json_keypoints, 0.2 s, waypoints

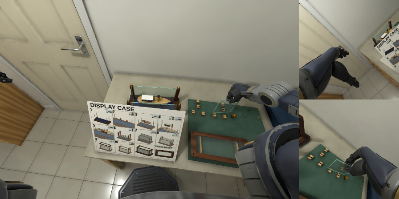R 403 -470 983, 0 -1 -100, 97 -23 0, 0, tips 15 38 124, 24 51 126, 6 54 125, -10 41 59, -21 40 54. L 381 406 1232, 18 -11 -98, -85 49 -21, 96, tips 15 12 123, 21 -106 124, 4 -106 125, -13 -107 122, -28 -104 102. Base. Head -9 56. Camera 101 -11 1540, 55 -8 -83, -15 -99 0
{"right": {"points": [403.3, -468.7, 1102.9, 393.6, -468.1, 982.9, 413.0, -472.7, 982.9], "thumb": [14.7, 38.1, 124.4], "index": [23.8, 51.5, 125.9], "middle": [6.0, 53.6, 125.0], "ring": [-9.6, 41.5, 59.3], "little": [-21.3, 40.3, 53.9]}, "left": {"points": [359.7, 418.3, 1349.1, 332.4, 434.0, 1219.6, 430.5, 377.0, 1243.9], "thumb": [15.0, 12.0, 123.1], "index": [21.1, -105.7, 124.2], "middle": [4.0, -106.2, 125.3], "ring": [-12.5, -106.9, 121.5], "little": [-28.1, -104.4, 102.2]}, "base": [0.0, 0.0, 0.000], "head": [-0.149, 0.986]}

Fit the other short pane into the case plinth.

{"right": {"points": [426.2, -436.3, 1128.8, 413.4, -441.2, 1009.2, 433.6, -442.0, 1008.7], "thumb": [15.8, 44.6, 122.2], "index": [22.7, 47.4, 124.5], "middle": [5.9, 51.4, 123.9], "ring": [-9.7, 41.6, 59.1], "little": [-21.0, 40.3, 53.9]}, "left": {"points": [359.9, 418.5, 1349.0, 332.6, 434.2, 1219.5, 430.6, 377.2, 1243.9]}, "base": [0.1, -0.2, 0.001]}
